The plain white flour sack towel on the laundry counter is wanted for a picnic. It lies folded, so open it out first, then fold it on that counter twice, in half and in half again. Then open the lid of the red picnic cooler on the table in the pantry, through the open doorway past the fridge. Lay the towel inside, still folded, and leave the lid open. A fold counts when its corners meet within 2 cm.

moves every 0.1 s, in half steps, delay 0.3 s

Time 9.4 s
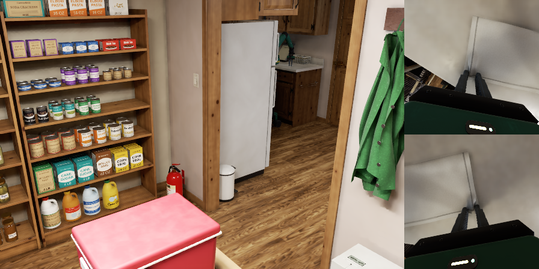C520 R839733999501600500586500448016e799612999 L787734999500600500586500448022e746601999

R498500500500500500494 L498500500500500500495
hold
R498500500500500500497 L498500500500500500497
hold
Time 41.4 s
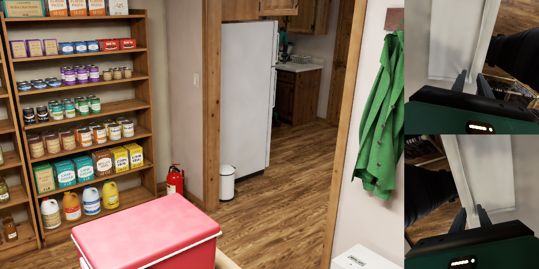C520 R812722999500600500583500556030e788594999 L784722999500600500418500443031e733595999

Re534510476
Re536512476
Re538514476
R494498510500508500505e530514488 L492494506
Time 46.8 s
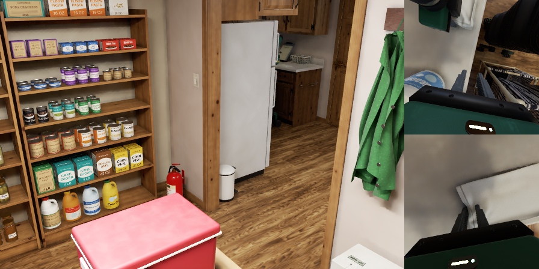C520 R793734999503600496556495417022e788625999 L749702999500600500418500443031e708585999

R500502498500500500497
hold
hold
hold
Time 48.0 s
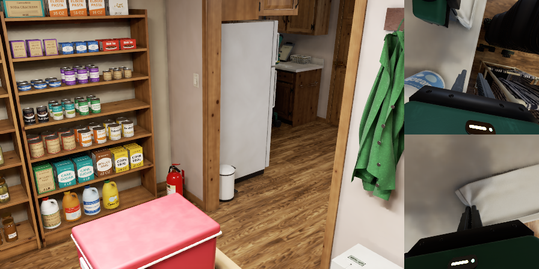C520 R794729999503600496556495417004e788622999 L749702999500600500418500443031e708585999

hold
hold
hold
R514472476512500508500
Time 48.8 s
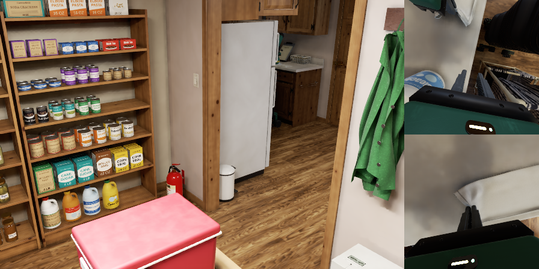C520 R797723999500600501556501417004e789617999 L749702999500600500418500443031e708585999

R540452438526498522500e550474392
R542462436526498522500e552490392
R546474432528498522500e554504392
R546492432528498522500e560522392 L500496498
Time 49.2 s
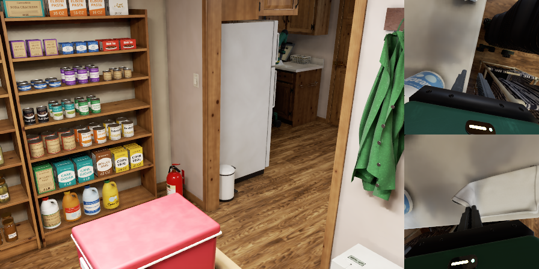C520 R805712999487597521555525420004e797604999 L749702999500600500418500443031e708585999

R546508432530498522500e568544392
R544522432530498522500e570564392
R542530436528498522500e566578396
R538540440524498520500e558588410
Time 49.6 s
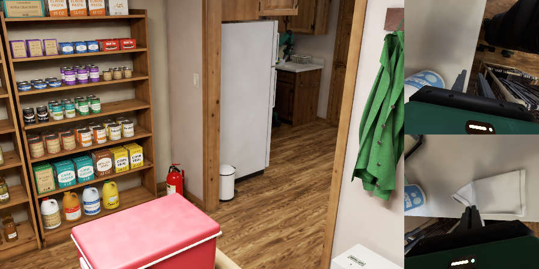C520 R814709999473588539551547428004e808603999 L749702999500600500418500443031e708585999

R536548444522500516500
R532554450520500514500
R526556456516498512500
R520548466512498508500
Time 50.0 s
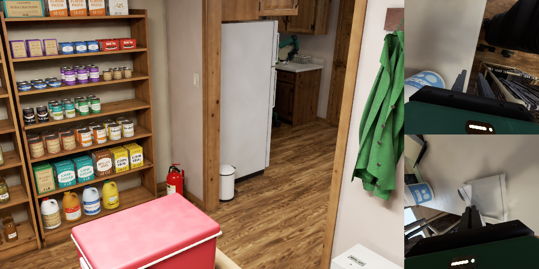C520 R823716999460574555543568440004e821619999 L750702999500600500418500443031e708585999

R514534476508500506500
R506518486504500504500
hold
hold
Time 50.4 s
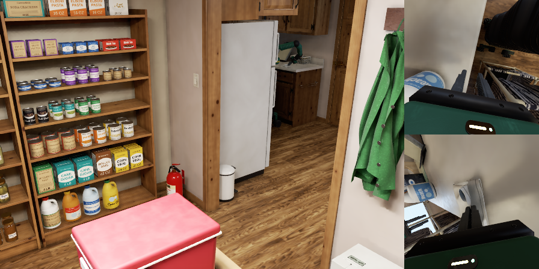C520 R829727999454563562538578449004e827637999 L750702999500600500418500443031e708585999

hold
hold
R498496502
R498496504
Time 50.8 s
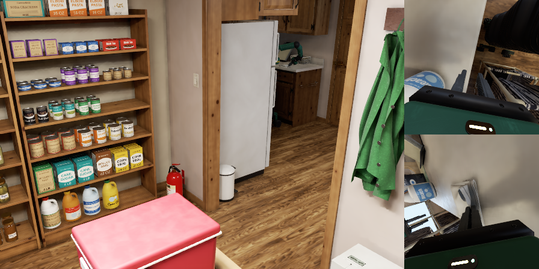C520 R830729999453562563537578450004e828640999 L750702999500600500418500443031e708585999

hold
hold
hold
R500496496500496500500
R500496494500494500500
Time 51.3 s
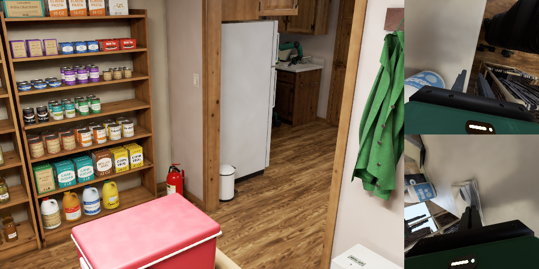C520 R830729999453562563537578450004e828640999 L750702999500600500418500443031e708585999

R500494498
R496492502500498500526
R494488504
R492488506
R494490504
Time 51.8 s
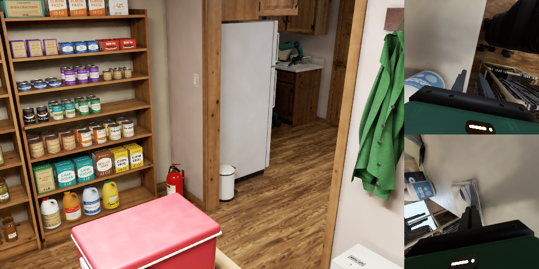C520 R830729999452562562538578451004e828640999 L750702999500600500418500443031e708585999

R496492502
R500494496
R506496488
R514494476
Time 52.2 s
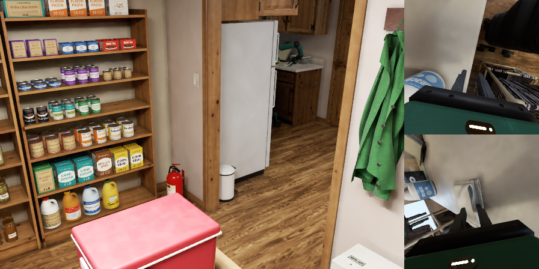C520 R829727999451562561538578451030e828639999 L750702999500600500418500443031e708585999

R520488468
R524466462
R522444464
R504442480494500494500
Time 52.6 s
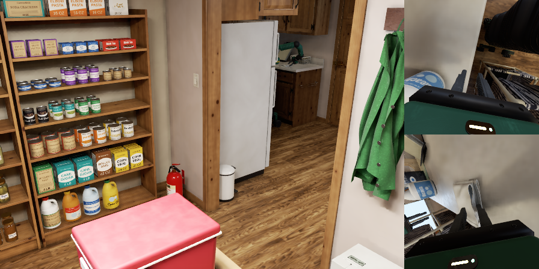C520 R831726999451562561538578451030e828639999 L750702999500600500418500443031e708585999

R486454498486500490500
R476476506478502484500
R474494508474502480500
R472504508472502478500
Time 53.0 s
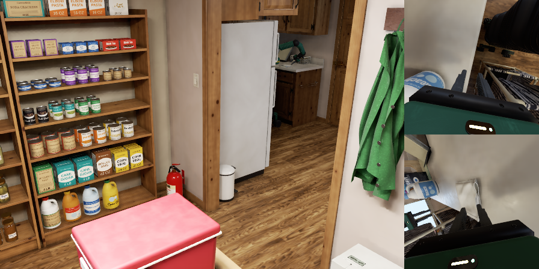C520 R835718999453564561539577450030e824632999 L750702999500600500418500443031e708585999

R470506510470502478500
R470506508470502478500
R470504508470502478500
R470504508470502476500
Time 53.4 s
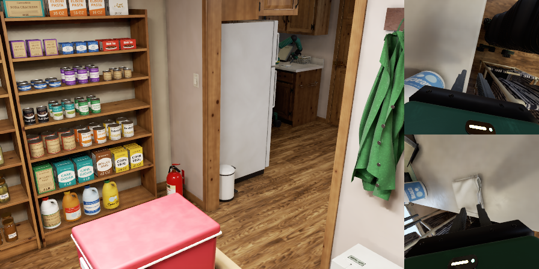C520 R830716999463579548548561436030e817616999 L750702999500600500418500443031e708585999

R470504506470502476500
R470502506470502478500
R470502506470502478500
R470502506470502476500
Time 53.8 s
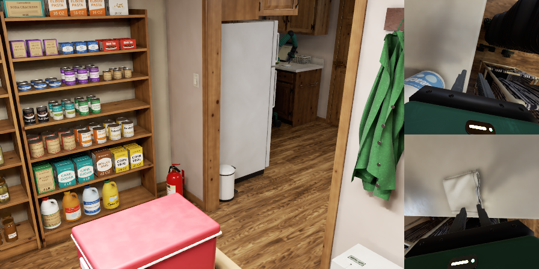C520 R824718999478593529554537425030e808603999 L750702999500600500418500443031e708585999

R472500506472502478500
R484498504482502486500
hold
R500498496
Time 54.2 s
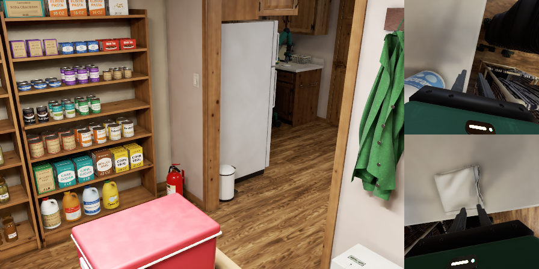C520 R818719999494599508557510418030e797596999 L750702999500600500418500443031e708585999

hold
hold
hold
R498498498
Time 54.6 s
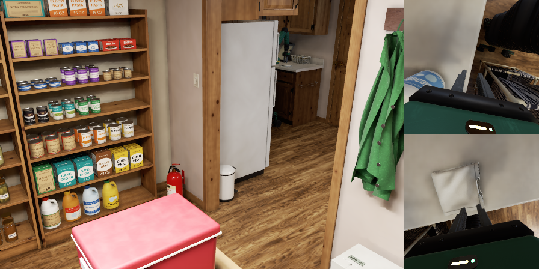C520 R816719999500600500556500417030e794595999 L749702999500600500418500443031e708585999

R498498496
hold
hold
R500498498
hold
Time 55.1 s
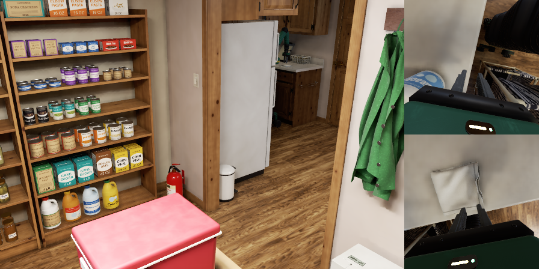C520 R816719999500600500556500417030e794595999 L749702999500600500418500443031e708585999

R498504494500500500506
R498516488
R496526486
R496530486e518512506
R496532488e520514510
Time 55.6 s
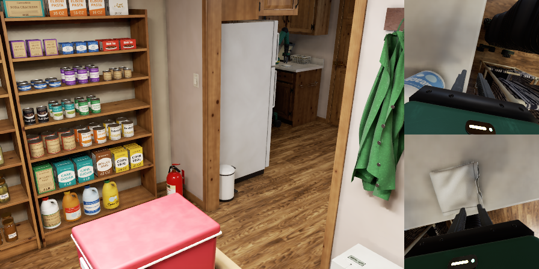C520 R816720999500600500556500417036e794595999 L749702999500600500418500443031e708585999

R498532492e518516514
R498530496e516516516
R498526498e514516516
R498518498e510512512
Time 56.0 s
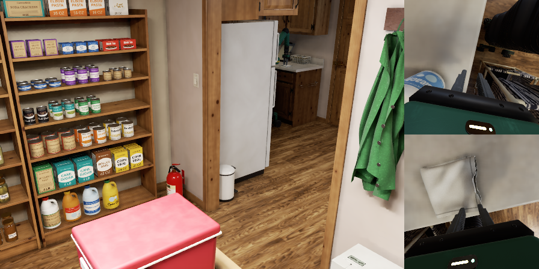C520 R816728999500600500557500418036e798598999 L750702999500600500418500443031e708585999

hold
hold
R500498498
R500494498
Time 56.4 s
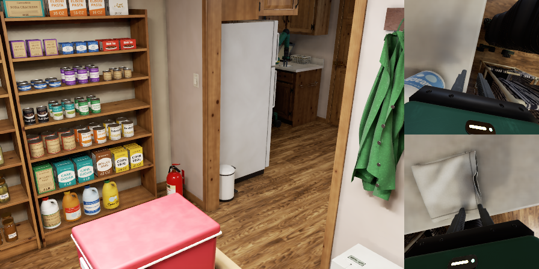C520 R816733999500600500556500417036e800601999 L750702999500600500418500443031e708585999

R500486498
R498474500
R494458504
R490448510
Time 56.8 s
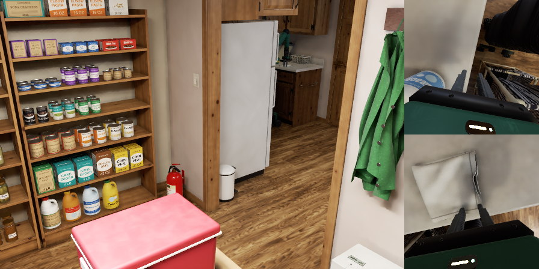C520 R816732999500600500557500417036e800601999 L749702999500600500418500443031e708585999

R486446518
R488458516
R494478508
hold
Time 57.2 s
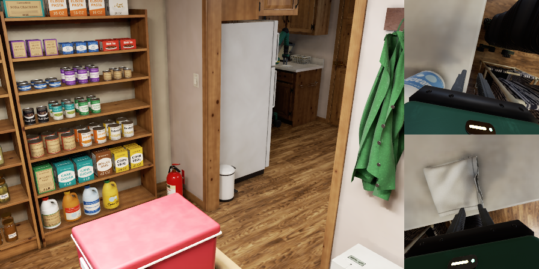C520 R815723999500600500556500417036e796597999 L749702999500600500418500443031e708585999

hold
hold
R498498534496502498506
R498498570492502496500
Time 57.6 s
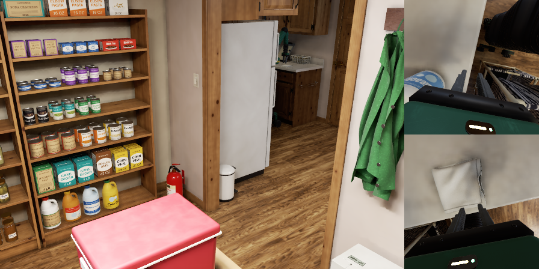C520 R813720999500600500556500417036e793595999 L749702999500600500418500443031e708585999

R500500588492502494500
R502500588494502494500
R500498578494502494500
R498498564496502494500
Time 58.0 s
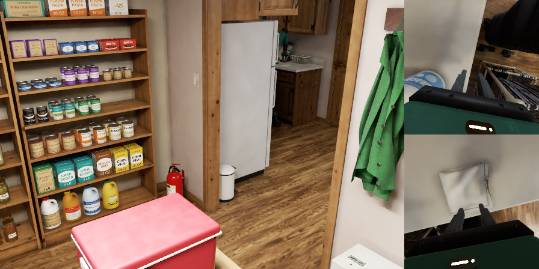C520 R813720999501600497556496417042e795598999 L749702999500600500418500443031e708585999

R500498536
R500496510500500498500
hold
hold
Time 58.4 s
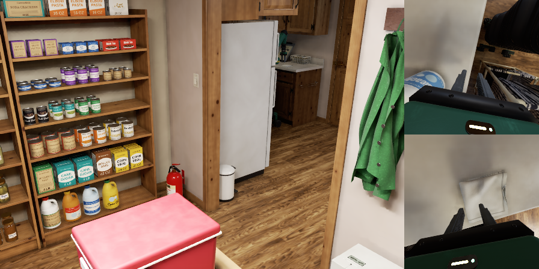C520 R814720999505600492554491416042e796605999 L749702999500600500418500443031e708585999

hold
hold
R500520498
R498542498502500502500e518522512
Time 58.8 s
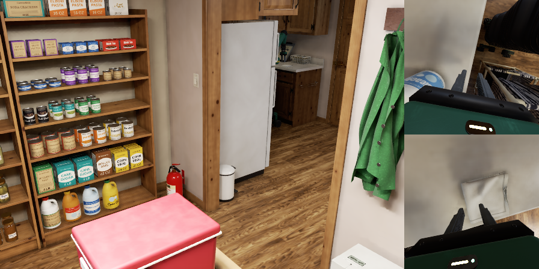C520 R814720999505600492554490416042e796606999 L749702999500600500418500443031e708585999

R498550496e520526514
R500546496e516524516
R500538498e510522516
R500528496e506516510
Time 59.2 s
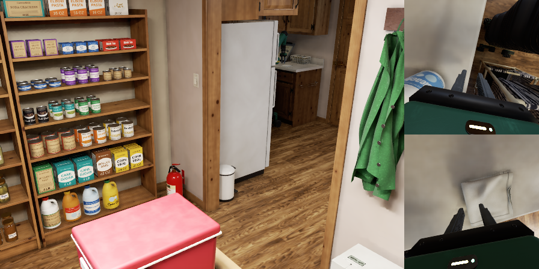C520 R814726999504600492554491416042e798608999 L749702999500600500418500443031e708585999

R502514492e504508502
R504504490502500498493e504502498
R508504486
R510504480498502500493
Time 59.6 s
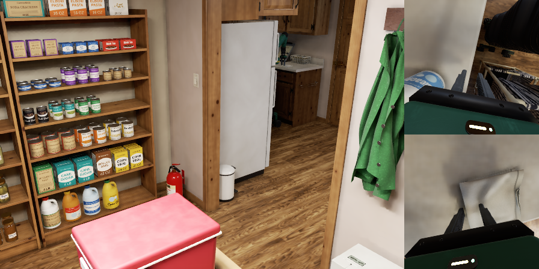C520 R814733999504600493554492416042e800613999 L749702999500600500418500443031e708585999

R512504478498500500493
R512504480498500500493
R510504484498500500493
R506504490498500500493
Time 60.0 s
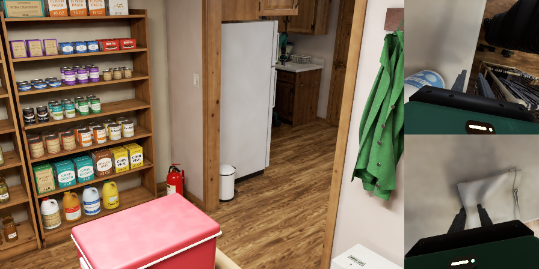C520 R814733999504600494554493416030e801612999 L749702999500600500418500443031e708585999

R502504494498500498493
R500504496500500500493
R500504498500500500494
R500504498500500500495
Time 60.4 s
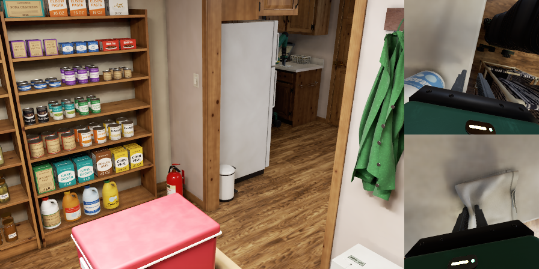C520 R816733999504600493554491416016e801612999 L749702999500600500418500443031e708585999

hold
R500504498500500502497
hold
R500504496502500500497
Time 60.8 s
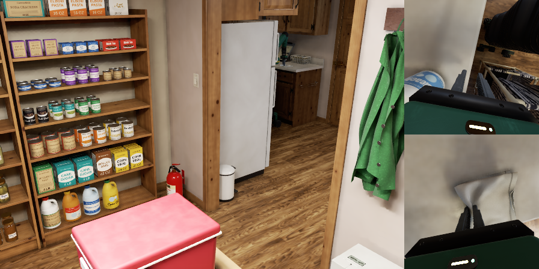C520 R816733999505600493554491416010e801612999 L749702999500600500418500443031e708586999

hold
hold
R500494496
R500484496500502502497
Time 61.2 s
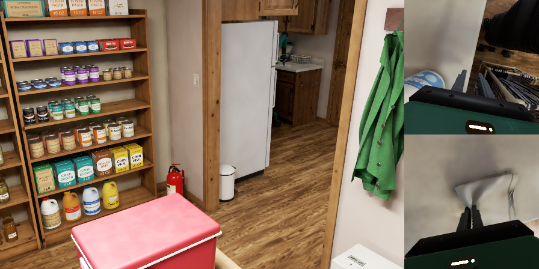C520 R816733999505600493554491416007e801612999 L749702999500600500418500443031e708586999

R502466492
R504456488500500500504
R504466490
hold
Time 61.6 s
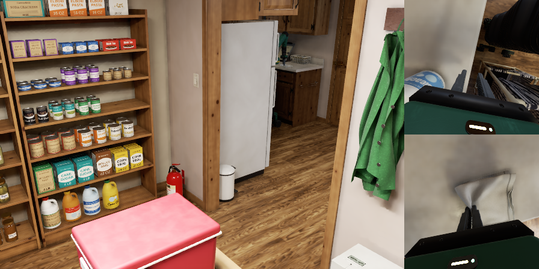C520 R816731999505600493553492416005e800611999 L749702999500600500418500443031e708586999

hold
hold
hold
hold
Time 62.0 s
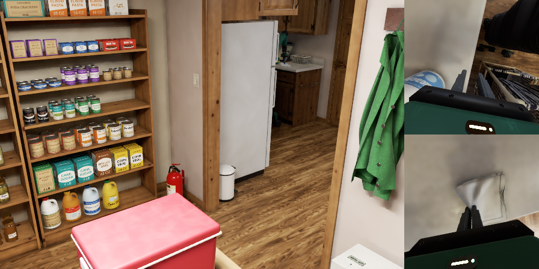C520 R817726999505600493554492416006e799608999 L749702999500600500418500443031e708585999

hold
hold
Le508500498
hold
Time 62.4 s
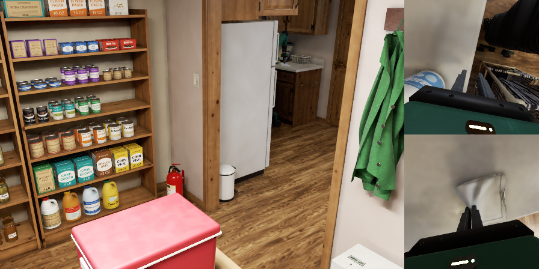C520 R817726999505600493554491416006e799608999 L749702999500600500418500443031e708585999

Le514500494
hold
Le512500494
hold
